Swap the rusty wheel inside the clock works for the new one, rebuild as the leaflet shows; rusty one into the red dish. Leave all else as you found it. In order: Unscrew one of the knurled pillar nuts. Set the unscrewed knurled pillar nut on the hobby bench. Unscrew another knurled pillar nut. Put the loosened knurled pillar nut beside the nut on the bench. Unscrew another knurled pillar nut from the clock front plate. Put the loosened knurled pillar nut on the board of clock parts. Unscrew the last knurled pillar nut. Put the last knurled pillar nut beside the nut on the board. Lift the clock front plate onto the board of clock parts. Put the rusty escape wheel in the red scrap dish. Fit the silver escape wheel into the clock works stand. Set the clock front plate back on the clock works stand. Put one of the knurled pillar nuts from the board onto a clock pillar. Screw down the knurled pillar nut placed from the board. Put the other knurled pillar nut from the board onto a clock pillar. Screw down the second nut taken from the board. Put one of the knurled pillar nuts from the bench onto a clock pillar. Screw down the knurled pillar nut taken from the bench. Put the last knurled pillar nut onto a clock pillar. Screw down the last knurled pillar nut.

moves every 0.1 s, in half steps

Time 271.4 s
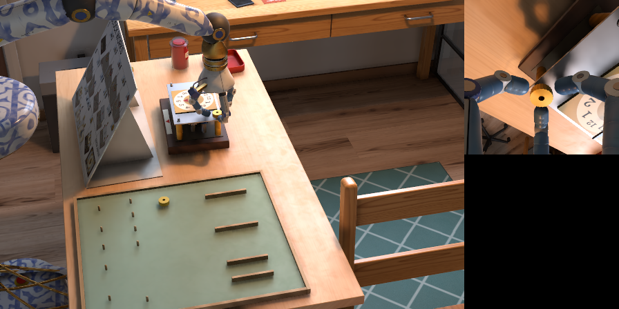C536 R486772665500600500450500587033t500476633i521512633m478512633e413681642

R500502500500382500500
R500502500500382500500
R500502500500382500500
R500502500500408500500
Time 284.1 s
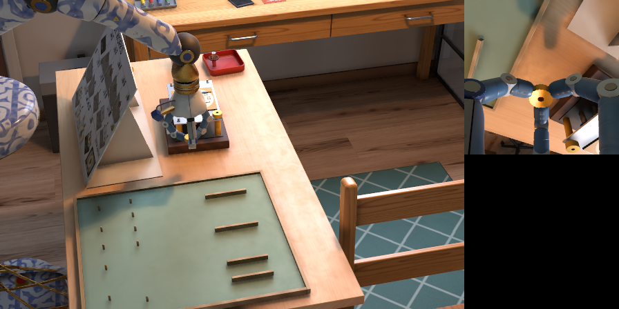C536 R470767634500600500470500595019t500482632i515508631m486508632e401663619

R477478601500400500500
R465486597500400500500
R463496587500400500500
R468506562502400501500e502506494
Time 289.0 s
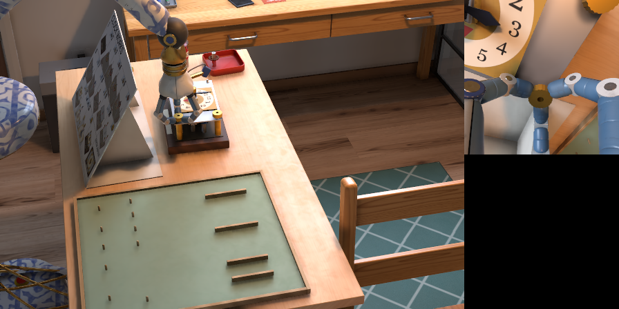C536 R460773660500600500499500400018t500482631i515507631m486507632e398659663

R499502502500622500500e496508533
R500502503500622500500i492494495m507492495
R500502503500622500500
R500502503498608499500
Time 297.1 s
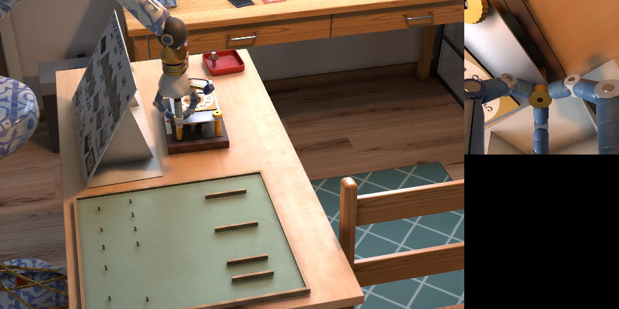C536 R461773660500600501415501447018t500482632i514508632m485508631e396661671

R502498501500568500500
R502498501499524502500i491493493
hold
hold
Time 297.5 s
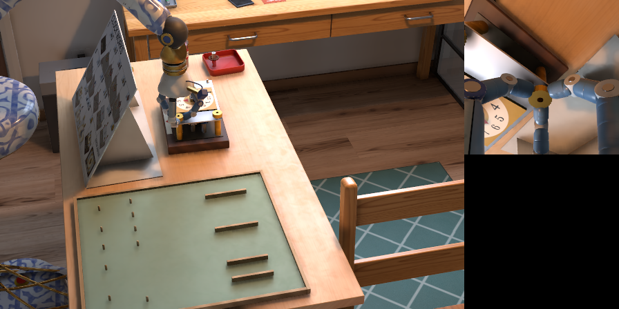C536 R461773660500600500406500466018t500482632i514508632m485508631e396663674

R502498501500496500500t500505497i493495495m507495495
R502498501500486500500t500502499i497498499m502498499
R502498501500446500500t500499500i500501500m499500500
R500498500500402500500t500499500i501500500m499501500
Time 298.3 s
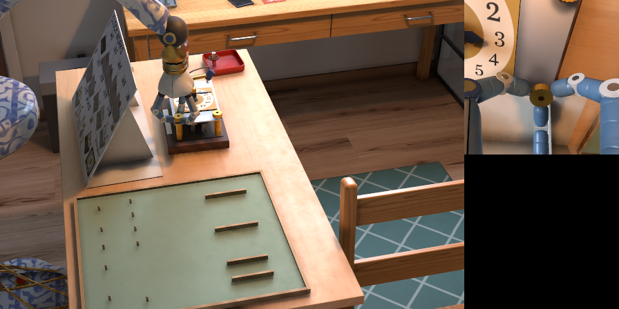C536 R461772660500600499496499400028t500477632i518511632m481510632e397659665

R500498500501382498500t500498501i504502500
R500498500500382500500
R500498500500380500500m499501501
R502500501500382500500
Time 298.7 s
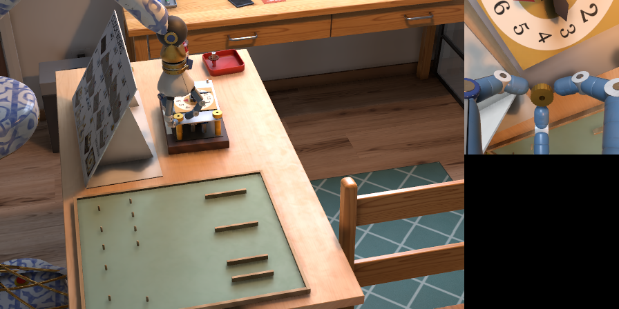C536 R461772660501600500576499435033t500476633i521512632m479512632e398657657

R501500498500382500500e508498454
R500498500500382500500
R498498499500382500500
R500500500499382502500
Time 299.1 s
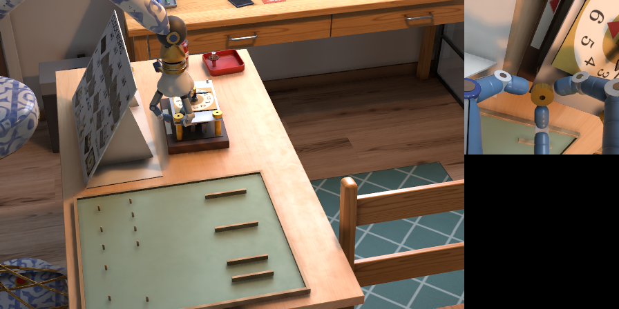C536 R461772660501600500598499518033t500476633i521512632m479513633e399656648

R500500500499382502500
R500500500500382500500
R500500500500382500500
R500500500500382500500
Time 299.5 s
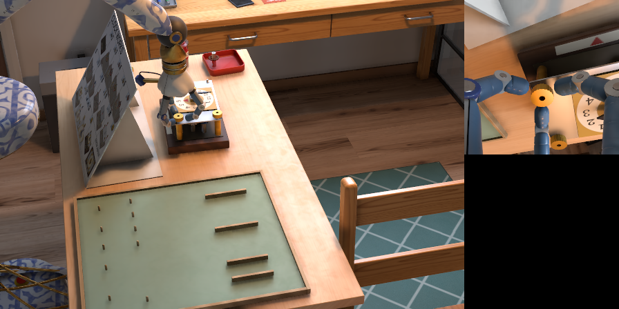C536 R461772660501600500548500588033t500476633i521512632m479513633e401658641

R500500500500380500500
R498500499499380502500
R500500500499382502500
R501500498500382500500
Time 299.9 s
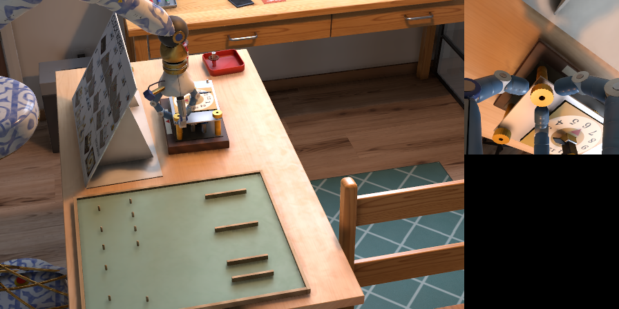C536 R461772660500600500461500592033t500476633i521512632m479513633e402660633

R498500499500382500500
R497500500500382500500
R499502502500382500500
R502504501500390500500
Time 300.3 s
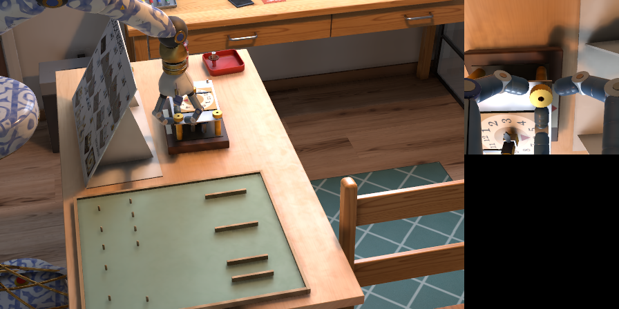C536 R461772660500600500404500528033t500476633i521512632m479513633e403664625

R500502500500432500500
R500500500500476500500
R498500499500496500500
hold
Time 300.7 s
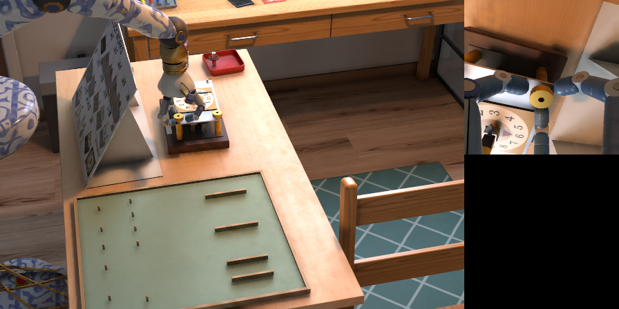C536 R461773660500600500400500507033t500476633i521512632m479513633e404665623

hold
Rt500503500i498499501m503498500
Rt500505500i496498501m505497500
Rt500505500
Rt500504500i495497500m505497500
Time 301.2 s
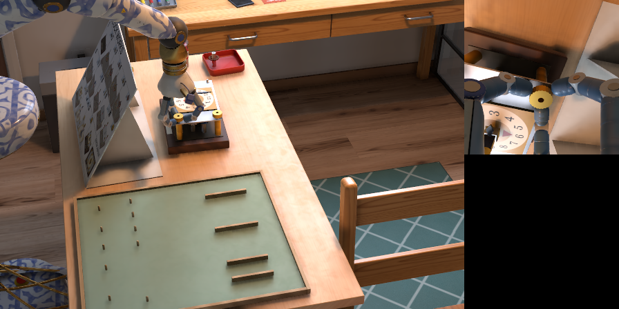C536 R461773660500600500400500508024t500480633i518510633m483510633e404665623

Rt500503500i495497500m505497500
R500500500t500501500i495497500m500500499
R500500500500508500500t500499499i499499499m502499499
R500500500500550500500t500503498i495497496m506496496
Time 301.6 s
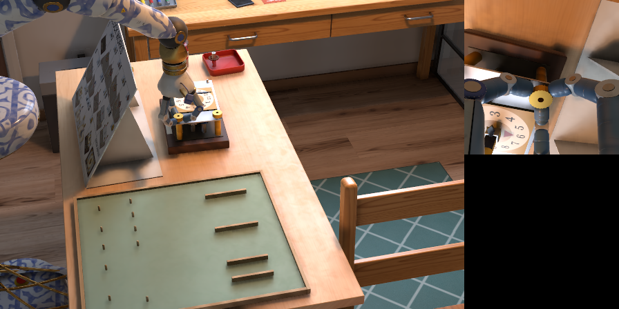C536 R461773660500600500401500515022t500481633i515509633m483510633e404665623

R500500500500594500500t500506496i492495493m510494494
R502500501500616500500
R501500498500620500500t500506496i491495494m510493493
R501498498500620500500t500507496i490495494m510492493
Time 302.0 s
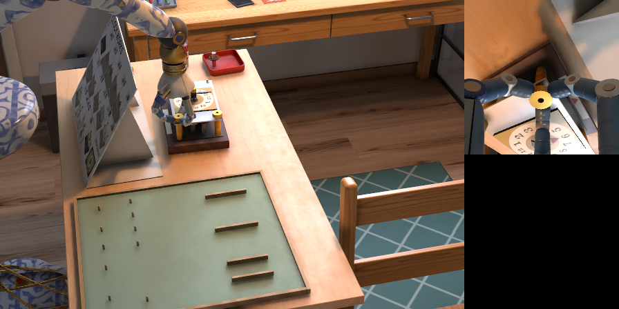C536 R461773660500600500446500584019t500482632i514508632m485510632e403662630

R501498498500620500500i489495493m510491492
R501498498500618500500
R501498498500620500500
R500498497500620500500
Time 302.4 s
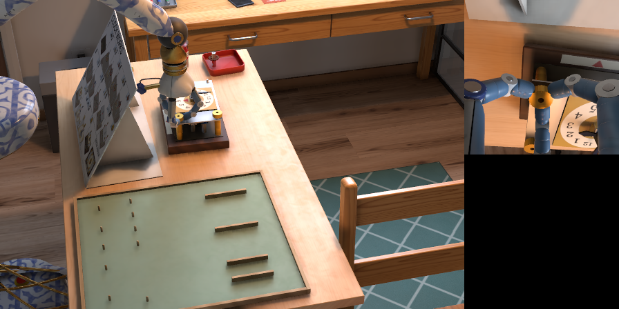C536 R461773660500600500532500595018t500482632i514508632m485509632e402659638

R500498497500620500500
R500500497500620500500e497494529
R500498497500620500500
R500498497500620500500
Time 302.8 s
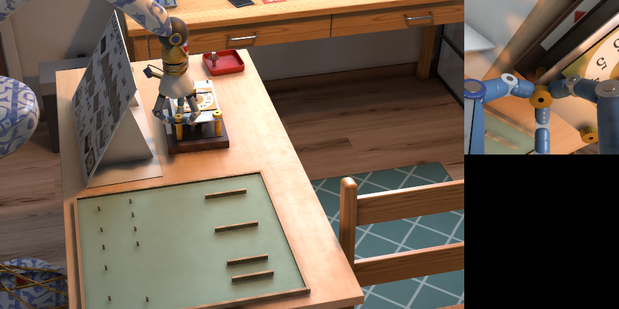C536 R461773660500600500594500533018t500482632i514508632m486509632e401657645

R500500497500620500500
R497498497500620500500
R497498497500618500500
R497498497500620500500
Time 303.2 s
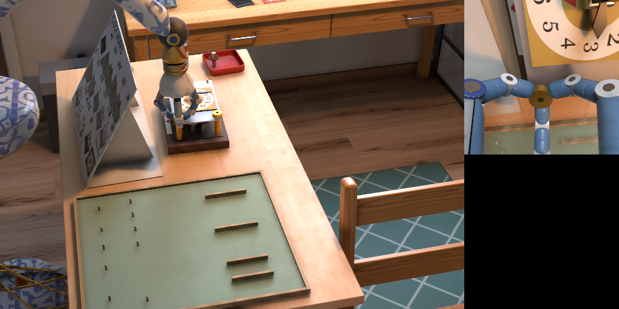C536 R461773660500600500585500447018t500482632i514508632m486509632e400657653

R498498499500620500500
R498498499500618500500
R496498499500620500500i490494493m509491493
R497500500500618500500
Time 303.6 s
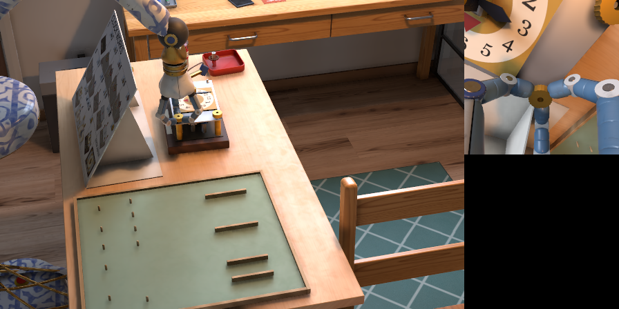C536 R461773660500600500511500401018t500482632i514508632m485509632e398658661

R497500500500620500500
R497500500500620500500
R499500502500620500500
R500500500500618500500
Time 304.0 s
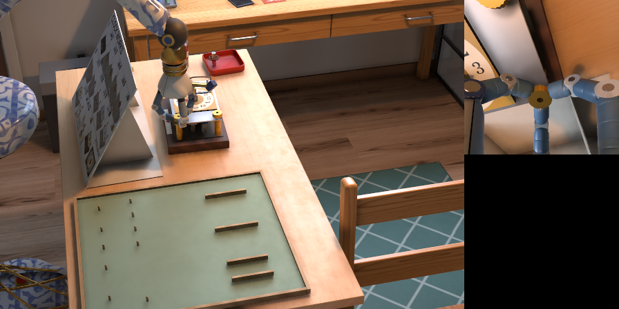C536 R461773660500600501429500430018t500482632i514508632m485508632e397661669

R500500500498610499500
R502500501498568499500
R502500501500524500500
hold
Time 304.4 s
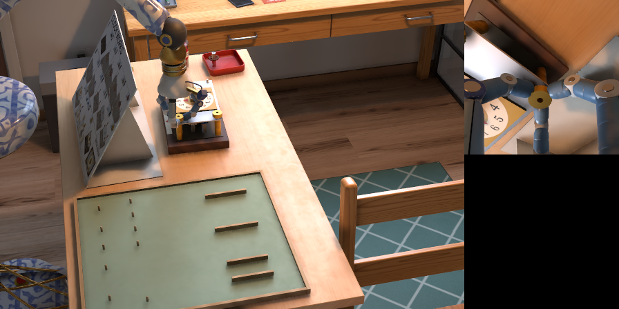C536 R461773660500600501406501466018t500482632i513508632m485508632e396662674

hold
R503500500499496502500t500506497i493495496m507493495
R502500501499486502500t500502499i498498499m503498499
R502498501500446500500t500499500i501500500m499500500
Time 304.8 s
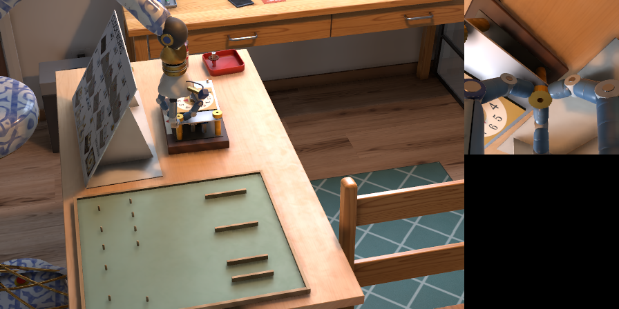C536 R461773660500600500410500457019t500481632i514509632m484508633e396663674

R502498501500404500500t500498500i501500500m499501500
R500498500500382500500t500498500i501500499m499501499
R500498500500380500500t500497499i502500499m498501499
R501498498500380500500t500495500i506502499m496503500
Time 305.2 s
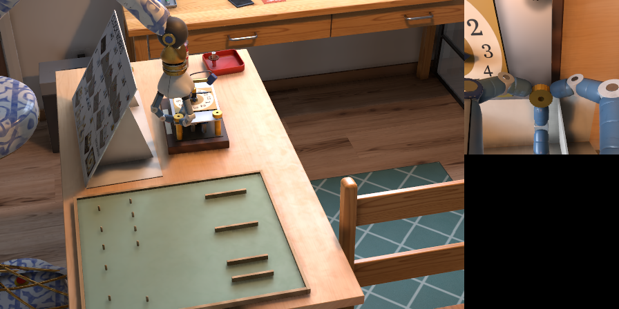C536 R461773660500600500473500404025t500478632i516510632m483510632e397660667

R501498498500380500500i506502499
R500498500500380500500t500498501i505502501
R500498500500380500500i502501501m498501500
R500500500500380500500
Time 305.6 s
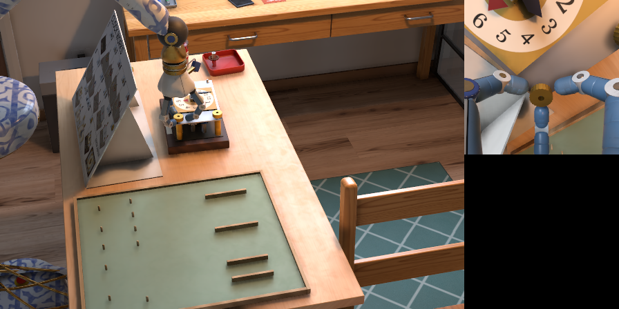C536 R461772660500600499559499419033t500475633i521512632m479512632e398658659

R500500500500380500500
R500498500500382500500
R500498500500382500500
R500500500500382500500
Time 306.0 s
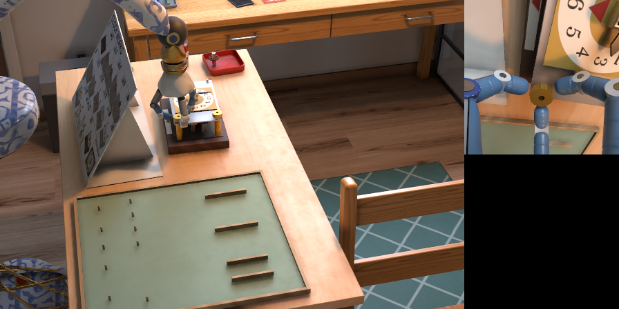C536 R461772660501600500600499495033t500475633i521512632m479512632e399657651

R500500500500382500500
R500500500499380502500
R500500500499380502500
R500498500500380500500
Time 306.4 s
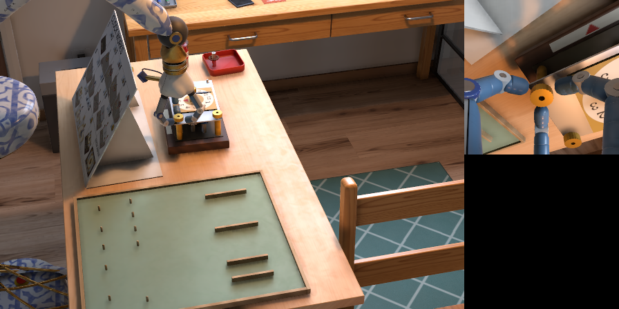C536 R461772660501600500566500575033t500475633i521512632m479512632e401657643

R498498499500382500500
R498500499500382500500
R500502500500382500500
R500500500499382502500
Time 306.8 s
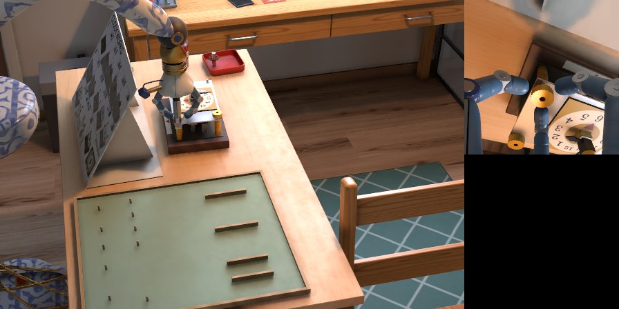C536 R461772660501600500483500599033t500475633i521512632m479512632e402659635

R500500500499380502500
R499502502500382500500
R500502500500382500500
R500502500500382500500e506522458
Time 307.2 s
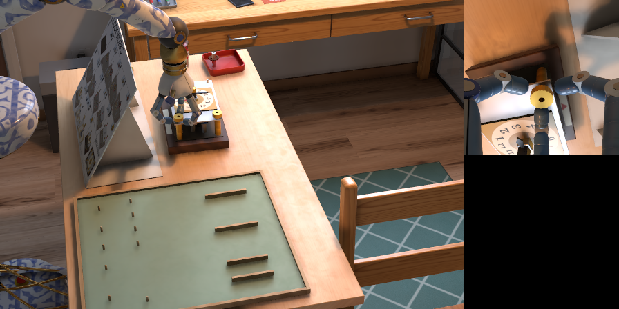C536 R461773660500600500412500548033t500475633i521512632m479512632e403663628

R500502500500390500500
R498502499500430500500
R499500502500476500500
R500500500
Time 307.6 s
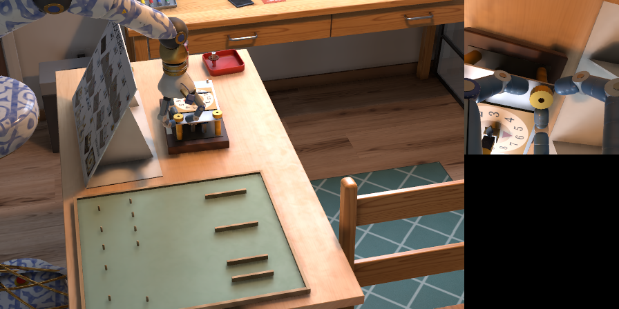C536 R461773660500600500400500508033t500475633i521512632m479512632e404666623

hold
Rt500504500i498499500m502499500
Rt500506500i496497500m504498500
R498498499
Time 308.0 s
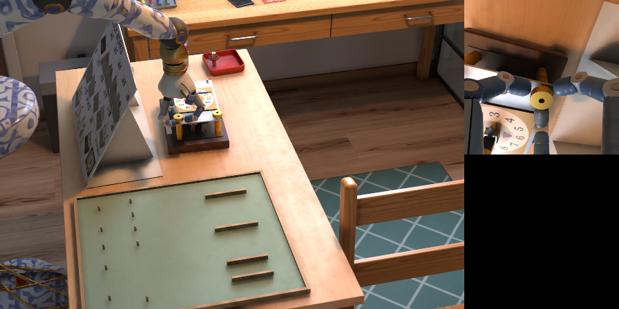C536 R461773660500600500400500508027t500480633i519511633m481511632e404666623

Rt500504500i496497500m504498500
R500498500t500503500i496498500m504498500
Rt500498500i496498500m501500500
R500500500500508500500i496498500m499500500
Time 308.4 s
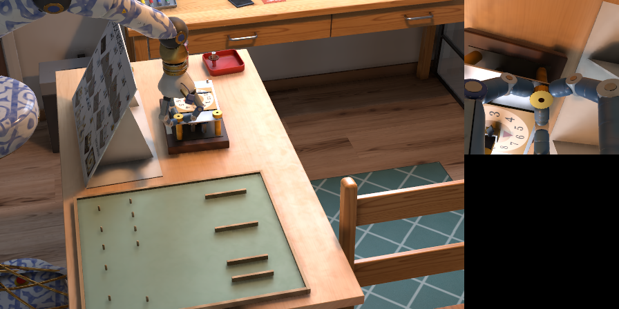C536 R461773660500600500400500509023t500481633i516509633m482510633e404665623

R500500500500550500500t500502498i498499498m503498498
R500500500501594498500t500506497i494497495m508495495
R500498503501614498500t500509495i490495492m512493492
R500498500500620500500t500508495i489495492m512493492
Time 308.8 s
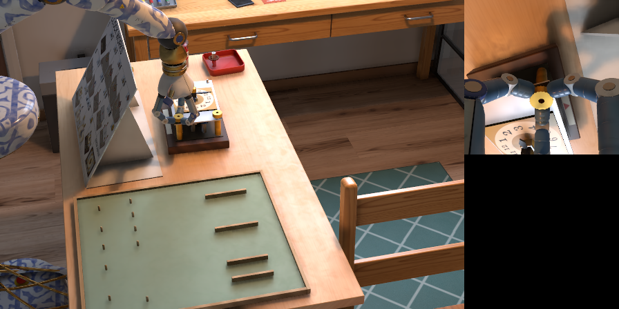C536 R461773660501600500429500570019t500483631i515506631m485510632e403662627

R500498500502620501500t500507496i489496493
R502498501500620500500m510492493
R502496501500620500500
R502496501500620500500i488497493
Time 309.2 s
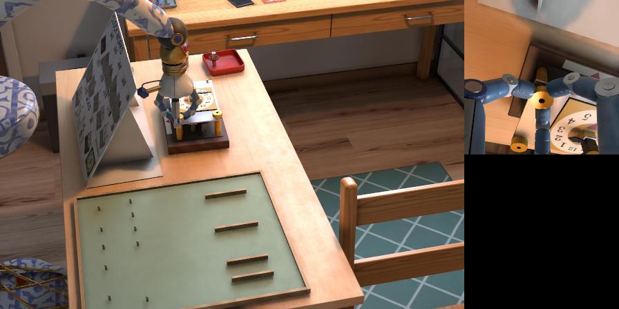C536 R461773660501600500512500599018t500483631i515506631m485510632e402659635

R501496498500618500500
R501496498500618500500
R501496498500620500500
R501496498500620500500
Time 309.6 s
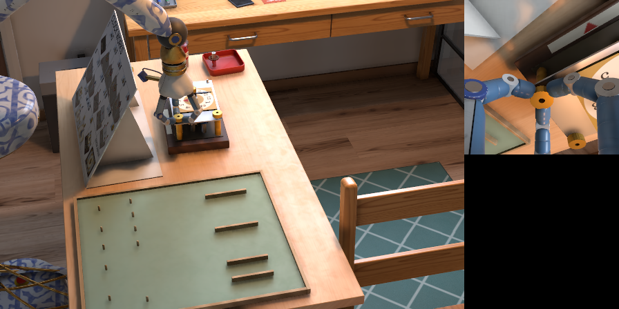C536 R461773660500600500585500553018t500483631i515506631m485510632e401657644

R501496498500620500500
R501496498500620500500
R501496498500618500500i488498493
R500496497500618500500
